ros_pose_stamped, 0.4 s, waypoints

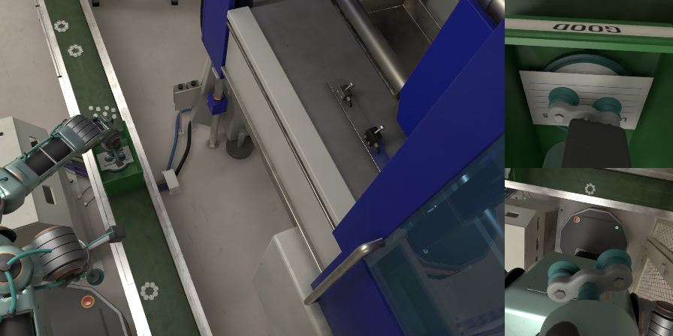R 278 -34 786, 10 14 -99, 42 -90 -8, 40. L 426 616 13, 1 5 -100, 98 -21 0, 40. Camera 355 -349 1723, 29 38 -88, 91 -39 13
right_pose: {position: {x: 0.2780, y: -0.0340, z: 0.7860}, orientation: {x: -0.974, y: -0.211, z: -0.063, w: 0.056}}
right_gripper: {position: 0.0400}
left_pose: {position: {x: 0.4258, y: 0.6163, z: 0.0128}, orientation: {x: -0.777, y: -0.630, z: -0.022, w: 0.016}}
left_gripper: {position: 0.0400}

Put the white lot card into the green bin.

right_pose: {position: {x: 0.2779, y: -0.0340, z: 0.7861}, orientation: {x: -0.974, y: -0.211, z: -0.063, w: 0.056}}
left_pose: {position: {x: 0.4267, y: 0.6147, z: 0.0488}, orientation: {x: -0.775, y: -0.628, z: -0.062, w: 0.043}}
